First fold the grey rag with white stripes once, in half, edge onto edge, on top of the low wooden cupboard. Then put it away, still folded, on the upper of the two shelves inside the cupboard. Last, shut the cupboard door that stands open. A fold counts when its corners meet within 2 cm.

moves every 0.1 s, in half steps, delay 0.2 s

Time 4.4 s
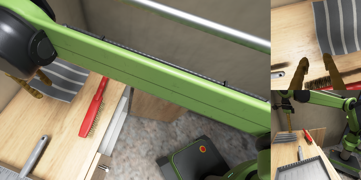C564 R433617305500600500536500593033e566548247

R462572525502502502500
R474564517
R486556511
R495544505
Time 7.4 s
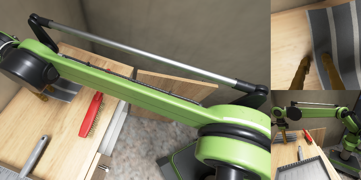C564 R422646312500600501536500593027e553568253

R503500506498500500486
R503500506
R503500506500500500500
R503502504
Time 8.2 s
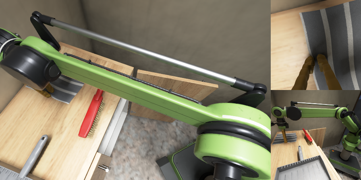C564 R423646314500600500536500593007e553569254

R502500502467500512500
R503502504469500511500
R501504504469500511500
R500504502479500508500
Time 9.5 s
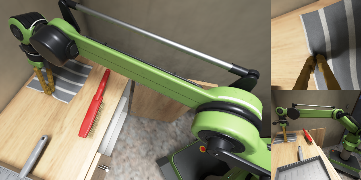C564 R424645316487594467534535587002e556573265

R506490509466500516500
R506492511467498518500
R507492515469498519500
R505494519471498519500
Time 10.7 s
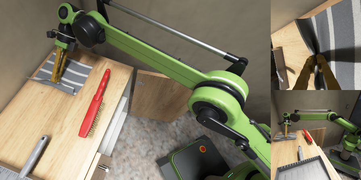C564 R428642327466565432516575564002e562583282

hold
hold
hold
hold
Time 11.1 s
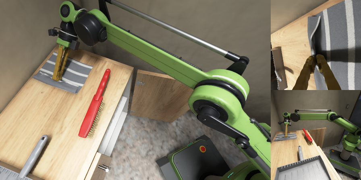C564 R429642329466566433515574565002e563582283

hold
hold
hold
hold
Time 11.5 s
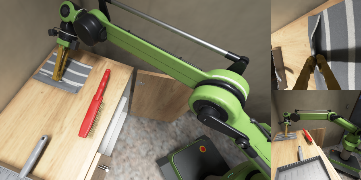C564 R429642329466566433515574565002e563582283

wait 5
R501496508508500497500
R505494515515502493500
R510492525523504490500
R514492534527504489500
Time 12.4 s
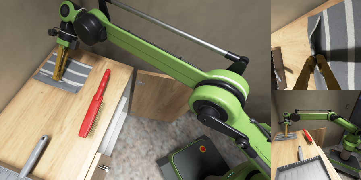C564 R429642330467568434516573567002e562583283

R515494542525502492500
R516494544518502497500
R518496546513502502500
R518498544509502505500
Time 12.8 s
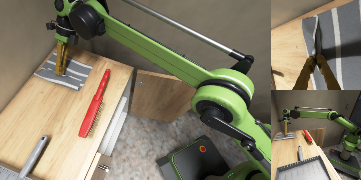C564 R431641337470580447522559577002e563580282

R515498542504500510500
R516498544498498514500
R516500544495498517500
R515498540495498517500
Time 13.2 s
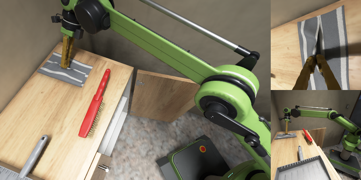C564 R434640346467582452521555581002e566578284

R514500534496498515500
R513500526496498515500
R506500513
R503498506
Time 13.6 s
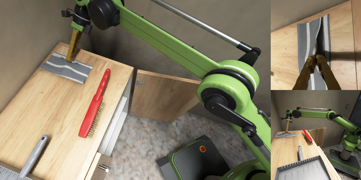C564 R438641355459576449513560579002e569580289

hold
hold
hold
hold
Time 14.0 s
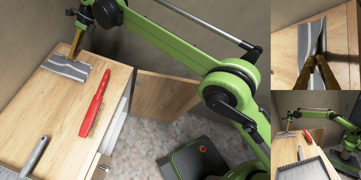C564 R439641357456573448510561578002e570580291

hold
hold
hold
R500498500
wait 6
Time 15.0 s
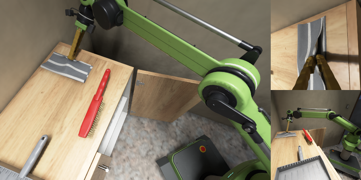C564 R439641357456573448510561578002e570580291

hold
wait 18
R500496498500500500514
R500494498
R500494498
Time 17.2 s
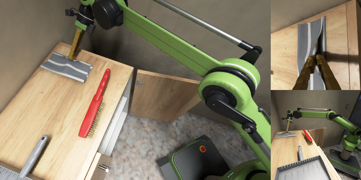C564 R438641357456573448510561578002e570580291

R500492500
R505482505502500502500
R510470510503498504500
R516458513507496505500
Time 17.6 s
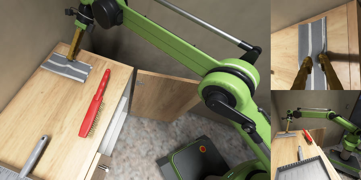C564 R438640357456574448510561578016e570581291

R516456511511492504500
R514456502517484505500
R509468492521476507503
R508472485523472506500
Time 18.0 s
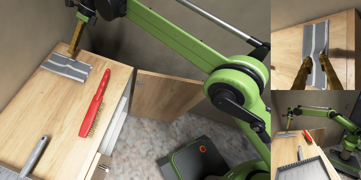C564 R442632360457575451505557582016e572577291

R507476483525472504500
R505478483525472504500
R505474483525472504500
R506476485525472504500
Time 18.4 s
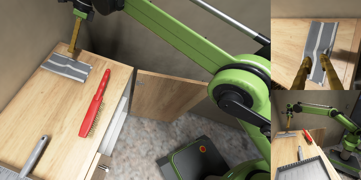C564 R443627357463582456485542590019e572572287

R505476483525472504500
R507476483525472504500
R506478485523472504504
R507474483523470502500
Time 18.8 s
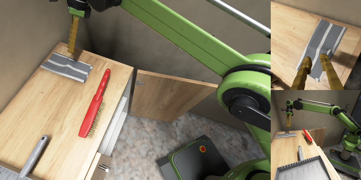C564 R444623354469588464466525591019e573566282

R505476483522470500508
R507478481522470498500
R509478482522470496504
R507480481519468495500
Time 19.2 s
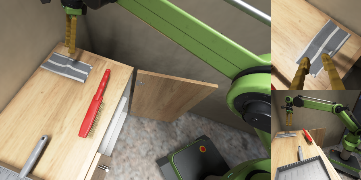C564 R445618351474593473446510584027e573560277

R507480481519468493504
R507482483519468491500
R509480480519468491505
R507480481518468489500
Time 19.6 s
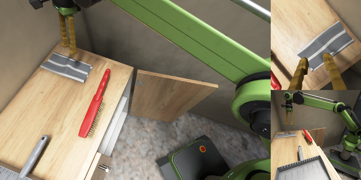C564 R447614347484597481428502570035e572557272

R507480483519470491504
R505482481517470491500
R509480482517470491503
R506486487515474491500
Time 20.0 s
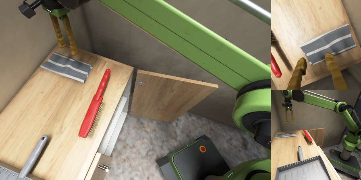C564 R448611343494599492414499551043e570555268

R504488487511482494500
R503492495506490497500
hold
hold
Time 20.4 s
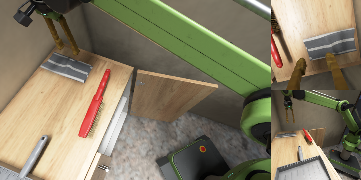C564 R449608341500600500407500536046e570552263

hold
R502510498
R502524500
R505544505
R505560507
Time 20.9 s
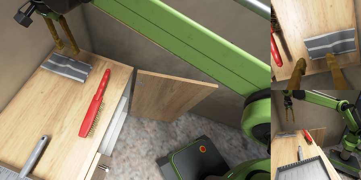C564 R449609341500600500407500536046e570552263

R506576509500502500500
R506582509
R508576509
R505566505
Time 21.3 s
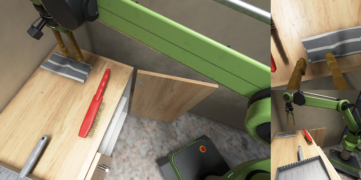C564 R450622343500600500407500536046e571551263

R505558503
R502552502
R502536498
R500526498
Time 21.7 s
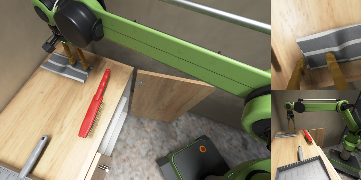C564 R451637344500600500407500536046e571552264

R500512498
hold
hold
hold
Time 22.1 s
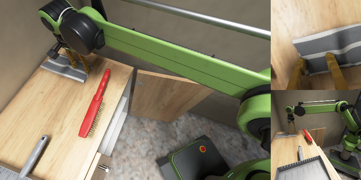C564 R451644344500600500407500536046e570554265

R500502498
R502506498
R502510498
R500508500
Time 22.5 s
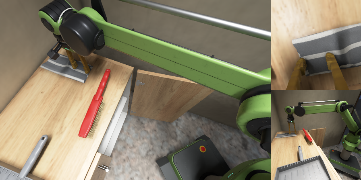C564 R451644344500600500407500536046e570554265

R500510500
R502498498
hold
hold
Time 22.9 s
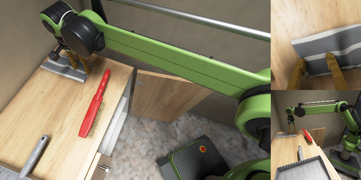C564 R452645344500600500407500536046e570554265

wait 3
R500498500
R498500500
R498502500500500500490
R500502498500500500490
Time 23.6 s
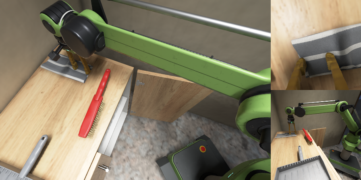C564 R452645344500600500407500536046e570554265

R500502498500500500490
R500504498500500502490
R498504498500500502490
R500504498500500500490
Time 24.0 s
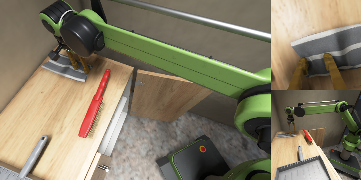C564 R451645344500600500407500536036e569555265

R500504498500500500490
R500502500502500502490
R498504500502500502490
R500504498500500500492
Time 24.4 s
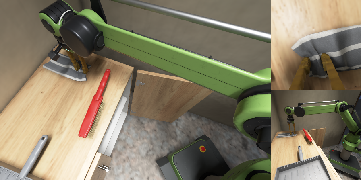C564 R451645344501600500407501536022e569555265

R500504498500500500494
hold
hold
hold
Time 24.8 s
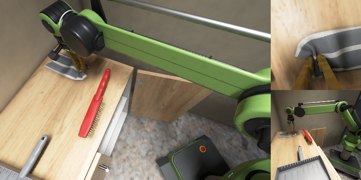C564 R451645344500600500407500536004e569554265

R500502498
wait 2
R498484500
R496468501
R494446501
R490432502
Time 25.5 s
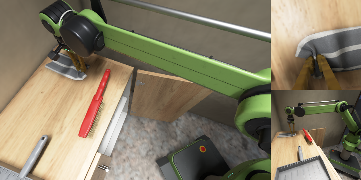C564 R451645345500600500407500536004e570554265

R490424502500502502500
R492424501500504502500
R498418500501510504500
R500410498503516508500
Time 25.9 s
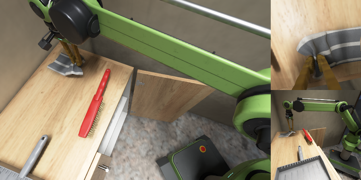C564 R449632345500600500407500537004e569555265

R508398497504524511500
R511394494504530513500
R517388493504534513500
R520388488506536513500
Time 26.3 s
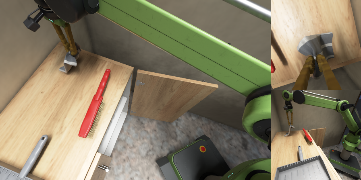C564 R449613345496600502412495547004e572551264

R530402483504538513500
R540416475502538510500
R553430467501540506500
R562446457499540504500
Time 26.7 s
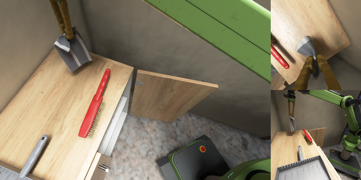C564 R453591343488599507428486568004e581539258

R574464449496540501500
R584480445493540497500
R591490438493540495500
R596494435493540495500
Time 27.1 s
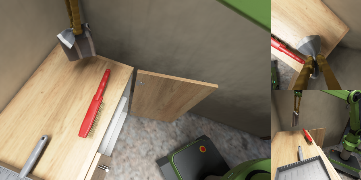C564 R466580335487599510451485586004e595525249

R596498435491538493500
R596498435491538493500
R593500436491538493500
R589504436491540495500
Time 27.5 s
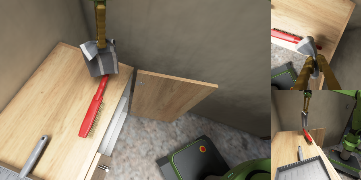C564 R486579322492599508478490597004e613514238

R580512444491540495500
R571520449491538497500
R556532458491538497500
R549540463492540499500
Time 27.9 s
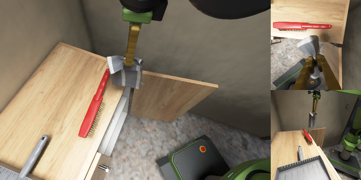C564 R504580310496600504506496600004e629508228

R537548469492540501500
R530554473494540503500
R521562478494540503500
R513566484495538505500
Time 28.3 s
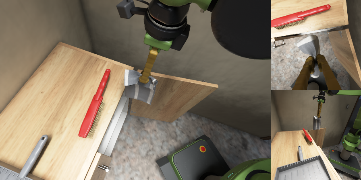C564 R515589302496600500534501594004e638506222

R506572489497538505500
R504576487497540507500
R500578490497540507500
R501578492497538507500
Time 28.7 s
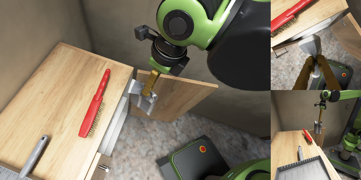C564 R518603299492600499560506580004e640505221

R501580492497538507500
R502578489497540507500
R500576490497540507500
R501578492497540507500
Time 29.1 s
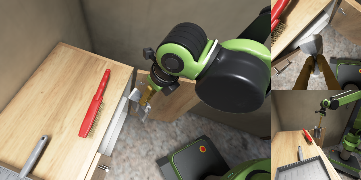C564 R518621297487599500580511559004e638506222

R501578492497538507500
R501578492497538507500
R503578491497540507500
R501578492497540509500
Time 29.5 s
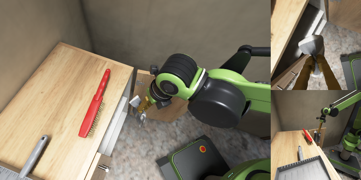C564 R518638296482598502593516534004e634507225

R495578495498538511500
R489580498496536515500
R480582501497534521500
R470580505500530524500
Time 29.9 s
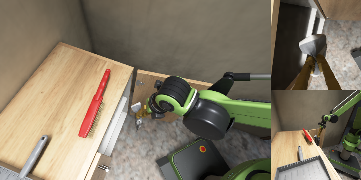C564 R517655294477597506597523506003e627508229

R461576511501524528500
R456572514502522534500
R456566514502520534500
R458562513503516532500
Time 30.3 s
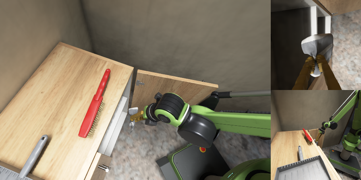C564 R511673296462592512591539485003e614514237

R467548512502512526500
R479530508501508516500
R490512502499504508500
R496502499500502502500
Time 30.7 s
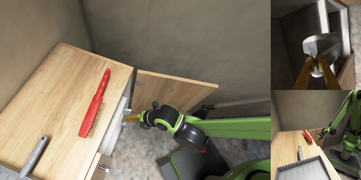C564 R503686299444581519577559475003e598523247

hold
hold
hold
hold
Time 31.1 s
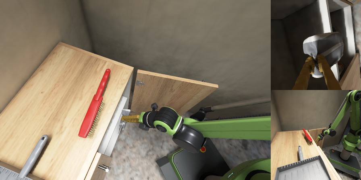C564 R501688299442579521574562474003e596525248

hold
hold
hold
hold
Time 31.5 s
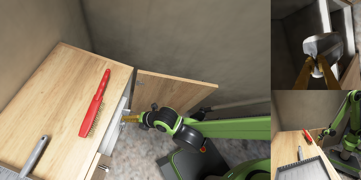C564 R501688299442579520574561474003e596525248

hold
hold
hold
hold
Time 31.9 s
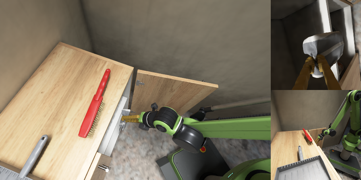C564 R501688299442579520574561474003e596525248

hold
hold
hold
hold
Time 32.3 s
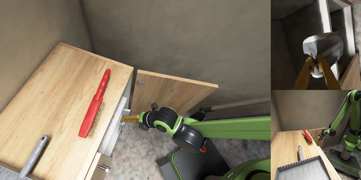C564 R501688299442579520574561474003e596525248

hold
hold
hold
hold
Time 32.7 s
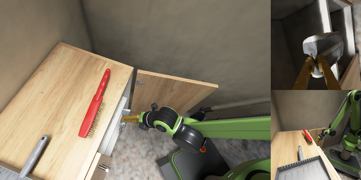C564 R501688299442579520574561474003e596525248

hold
hold
hold
hold
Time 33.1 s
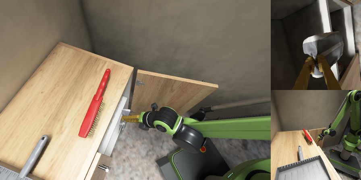C564 R501688299442579520574561474003e596525248

R498500500500500502500
R485502505501500504500
R469506509503500506500
R452512516504500510500
R441516520504500513500
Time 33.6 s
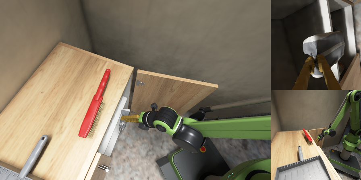C564 R500689300441578520573563474003e595526249

R433518524506500513500
R433516522506500513500
R433518522504500513500
R437520521504500511500
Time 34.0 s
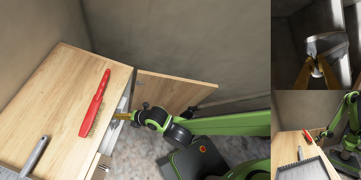C564 R488692304435573523568569476003e587532253

R437522521504500510500
R441522520503500508500
R441526520503500508500
R443530520501500506500
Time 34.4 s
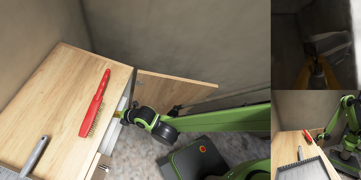C564 R475697309430567525563575478003e578541257

R444532520501500506500
R444532518503500506500
R446536515
R450538517500500500500
